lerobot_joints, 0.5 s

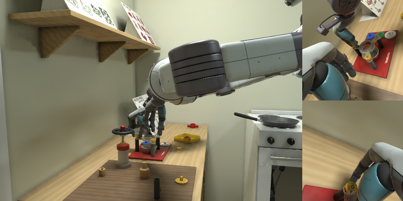R joints 83 32 -78 85 35 -72 69, 851 -124 111, 0 -2 -100, 98 -20 0, 9, tips 21 37 153, 24 78 155, 9 54 80. L joints 95 45 -91 112 57 -53 38, 676 48 189, 0 0 -100, -80 60 0, 49, tips 21 -23 153, 30 -93 155, 6 -93 154. Torso joints 522. Base. Camera 281 1089 457, 37 -92 -12, -93 -37 -1
{"right_j1.pos": 82.9, "right_j2.pos": 32.4, "right_j3.pos": -78.0, "right_j4.pos": 84.9, "right_j5.pos": 35.4, "right_j6.pos": -72.1, "right_j7.pos": 68.8, "right_grip.pos": 7, "right_thumb_x.pos": 21.5, "right_thumb_y.pos": 37.0, "right_thumb_z.pos": 153.1, "right_index_x.pos": 24.0, "right_index_y.pos": 78.2, "right_index_z.pos": 154.6, "right_middle_x.pos": 9.1, "right_middle_y.pos": 53.9, "right_middle_z.pos": 80.0, "left_j1.pos": 95.1, "left_j2.pos": 45.3, "left_j3.pos": -90.9, "left_j4.pos": 111.8, "left_j5.pos": 57.2, "left_j6.pos": -53.4, "left_j7.pos": 38.4, "left_grip.pos": 41, "left_thumb_x.pos": 21.4, "left_thumb_y.pos": -23.1, "left_thumb_z.pos": 153.2, "left_index_x.pos": 30.1, "left_index_y.pos": -92.6, "left_index_z.pos": 154.5, "left_middle_x.pos": 6.0, "left_middle_y.pos": -92.8, "left_middle_z.pos": 154.2, "t1.pos": 522.0, "forward.pos": 0.0, "left.pos": 0.0, "turn_left.pos": 0.0}

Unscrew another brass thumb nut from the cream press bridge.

{"right_j1.pos": 86.8, "right_j2.pos": 37.4, "right_j3.pos": -82.2, "right_j4.pos": 79.8, "right_j5.pos": 67.5, "right_j6.pos": -46.6, "right_j7.pos": 12.7, "right_grip.pos": 0, "right_thumb_x.pos": 22.5, "right_thumb_y.pos": 50.3, "right_thumb_z.pos": 149.2, "right_index_x.pos": 25.6, "right_index_y.pos": 66.4, "right_index_z.pos": 151.4, "right_middle_x.pos": 9.1, "right_middle_y.pos": 55.9, "right_middle_z.pos": 78.3, "left_j1.pos": 95.3, "left_j2.pos": 45.3, "left_j3.pos": -90.8, "left_j4.pos": 112.0, "left_j5.pos": 57.2, "left_j6.pos": -53.6, "left_j7.pos": 38.4, "left_grip.pos": 41, "left_thumb_x.pos": 21.5, "left_thumb_y.pos": -23.5, "left_thumb_z.pos": 153.2, "left_index_x.pos": 30.0, "left_index_y.pos": -91.9, "left_index_z.pos": 154.5, "left_middle_x.pos": 6.0, "left_middle_y.pos": -92.0, "left_middle_z.pos": 154.1, "t1.pos": 520.9, "forward.pos": 0.0, "left.pos": 0.0, "turn_left.pos": 0.0}
